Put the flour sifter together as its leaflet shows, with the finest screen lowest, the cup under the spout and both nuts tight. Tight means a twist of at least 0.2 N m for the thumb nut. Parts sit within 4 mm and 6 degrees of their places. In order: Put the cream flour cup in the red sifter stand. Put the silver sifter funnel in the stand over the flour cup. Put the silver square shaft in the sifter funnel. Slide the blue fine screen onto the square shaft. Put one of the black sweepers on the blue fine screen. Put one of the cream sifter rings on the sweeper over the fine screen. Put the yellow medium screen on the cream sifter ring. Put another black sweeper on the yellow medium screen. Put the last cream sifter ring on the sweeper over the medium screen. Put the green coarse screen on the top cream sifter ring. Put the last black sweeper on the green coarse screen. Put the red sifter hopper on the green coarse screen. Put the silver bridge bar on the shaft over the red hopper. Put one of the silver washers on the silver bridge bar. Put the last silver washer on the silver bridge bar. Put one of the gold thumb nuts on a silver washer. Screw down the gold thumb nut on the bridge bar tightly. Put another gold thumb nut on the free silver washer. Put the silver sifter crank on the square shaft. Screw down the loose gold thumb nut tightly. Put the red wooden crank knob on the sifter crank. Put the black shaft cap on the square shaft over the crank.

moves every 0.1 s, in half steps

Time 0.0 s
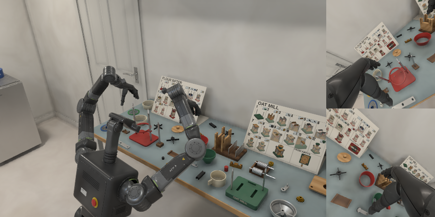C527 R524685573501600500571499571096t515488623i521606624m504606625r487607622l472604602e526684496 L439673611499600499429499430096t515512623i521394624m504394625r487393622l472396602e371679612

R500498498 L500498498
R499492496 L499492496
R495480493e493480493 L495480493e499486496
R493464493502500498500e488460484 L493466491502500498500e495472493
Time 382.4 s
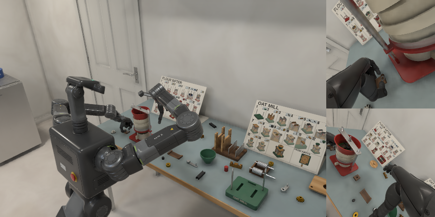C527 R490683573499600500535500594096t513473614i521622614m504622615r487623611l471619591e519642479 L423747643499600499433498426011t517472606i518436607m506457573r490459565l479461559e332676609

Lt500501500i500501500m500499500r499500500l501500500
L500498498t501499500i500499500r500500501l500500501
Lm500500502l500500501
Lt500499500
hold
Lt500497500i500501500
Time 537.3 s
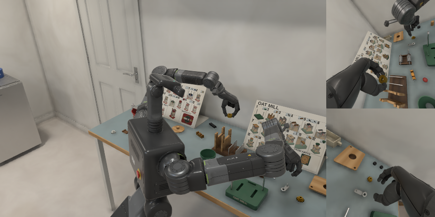C527 R633718490500600498561499421035t515522625i524572625m506572625r491540566l479539559e587658439 L578680567500600500401500514020t515472625i523437626m506437625r490457556l478458551e487636612

R491574507500508500500 L434476534502494502500
R495566503500506498500 L443476529502494502500
R496568499 L454480523
R496560497 L467484515500498500500
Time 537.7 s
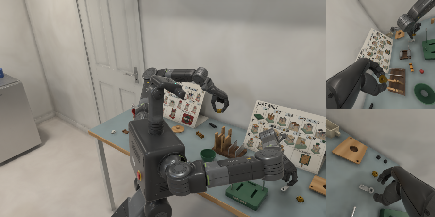C527 R632733492500600498557498418035t515522625i524572625m506572625r491540566l479539559e587666442 L566676574499600500401499510020t515472625i523437626m506437625r490457556l478458551e475640615

R496548497502500500500 L478490509
R499532496
R499520496 L496496499
Le500490498
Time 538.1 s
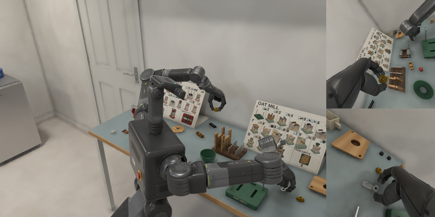C527 R632741491500600499557499418035t515522625i524572625m506572625r491540566l479539559e588670442 L563675575499600500401499510020t515472625i523437626m506437625r490457556l478458551e472641616

R498500498 Lt501488497i499509497m500504499
hold
R498502498
hold
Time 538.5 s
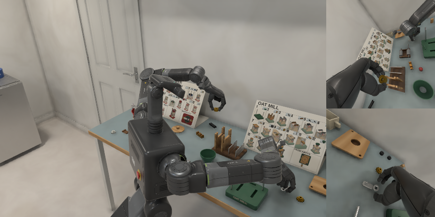C527 R632742491500600499557499418035t515522625i524572625m506572625r491540566l479539559e587670443 L563675575499600500401499510020t514472624i524438626m506437625r490457556l478458551e472640616

hold
L499496496
R499496496 L499496492
hold
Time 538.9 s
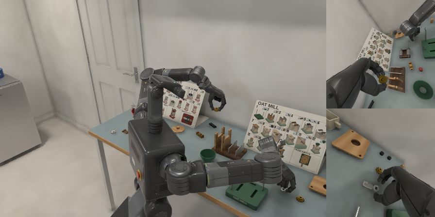C527 R632742491500600499557499418035t515522625i524572625m506572625r491540566l479539559e587670443 L563675575499600500401499510020t514472624i524438626m506437625r490457556l478458551e472640616

hold
hold
R498500498
R498502498
R498506498
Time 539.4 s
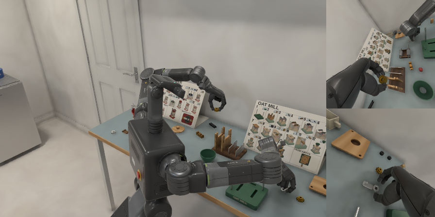C527 R632742491500600499557499418035t515522625i524572625m506572625r491540566l479539559e587670442 L563675575499600500401499510020t514472624i524438626m506437625r490457556l478458551e473639616

R500508498 Lt503487497
R500512498
R500512498
R500510498
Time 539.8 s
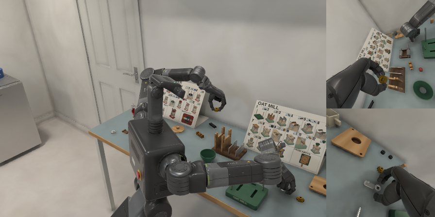C527 R632745491500600499557499418035t515522625i524572625m506572625r491540566l479539559e587671443 L563675575499600500401499510020t514472625i524438626m506437625r490457556l478458551e473639616

R500506500
R498506500
hold
hold
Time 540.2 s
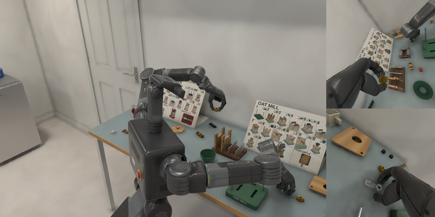C527 R632746491500600499557499418035t515522625i524572625m506572625r491540566l479539559e587672443 L563675575499600500401499510020t514472625i524438626m506437625r490457556l478458551e473639616

hold
Rt500507499i500496500m500496500
hold
Rm500496500
Rt500504500i500496500m500496500
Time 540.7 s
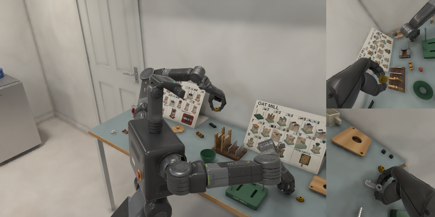C527 R632746491500600499557499418025t515528624i524568625m506568625r491540566l479539559e587672443 L563675575499600500401499510020t514472625i524438626m506437625r490457556l478458551e473639616

Rm500496500
Rt500503500i500496500m500496500
Rt500503500i500496500m500496500
Rt500504500i500496500m500496500
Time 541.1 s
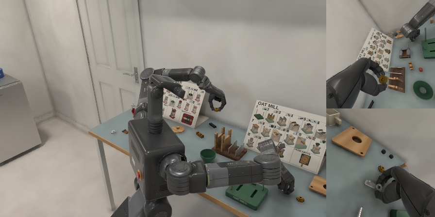C527 R632746491500600499557499418018t515531624i524564625m506564625r491540566l479539559e587672443 L563675575499600500401499510020t514472625i524438626m506437625r490457556l478458551e473639616

Rt500499500i500496500m500495500
Rt500503499i499500500m500499500
Rt501508497i499498499m500498498r500501498l500500498
Rt501515496i499497499m500497498r500500497l501500497
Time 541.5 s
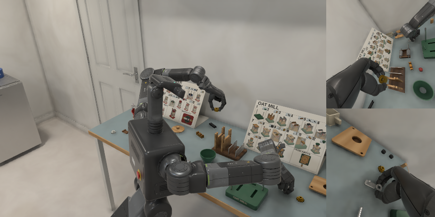C527 R632746491500600499557499418016t515531624i523563625m506563625r491540565l478539558e587672443 L563675575499600500401499510020t514472625i524438626m506437625r490457556l478458551e473639616

Rt501513496i499495498
Ri499494498m500495498r499500497l501501498
Rt500510497i499493498m500494498r499500497l501500498 Lt504487497i498509497
Rl500500498
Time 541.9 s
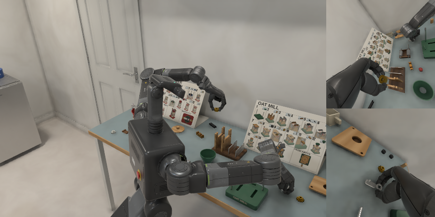C527 R632746491500600499557499418015t515533624i524563625m506563625r490540562l479540555e587672443 L563675575499600500401499510020t515472625i524438626m506437625r490457556l478458551e473639616

Rr500500497l500500498
hold
R498494498i499494498r500501497l500501498
R498490498
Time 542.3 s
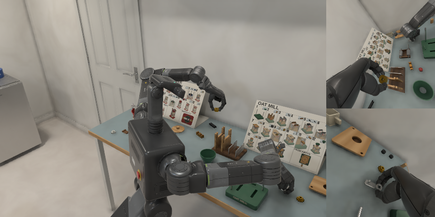C527 R632746491500600499557499418015t515533624i524563625m506562625r490540559l478540553e587672443 L563675575499600500401499510020t516473625i523438626m506438625r490457556l478458551e473639616

R498484498 Lt501487496
R498482498r500501498l500501498
R500478498
R500476498
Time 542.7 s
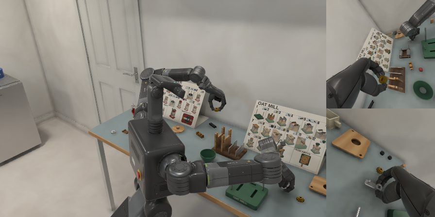C527 R632742491500600499557499418015t515533624i524563625m506562625r490541557l478542551e587670443 L563675575499600500401499510020t515473624i523438626m506438625r490457556l478458551e473639616

R498482498
Rt501510497r500502499
R498498498
hold
hold
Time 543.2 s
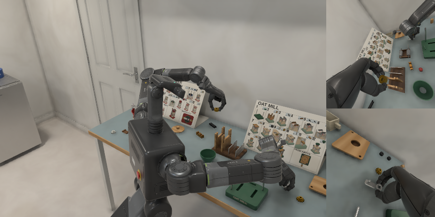C527 R632741491500600499557499418015t515532624i524563625m506562625r490543556l478542551e587669443 L563675575499600500401499510020t515473624i523438626m506438625r490457556l478458551e473639616

R498488498
R498476500
R500458500
R500444500
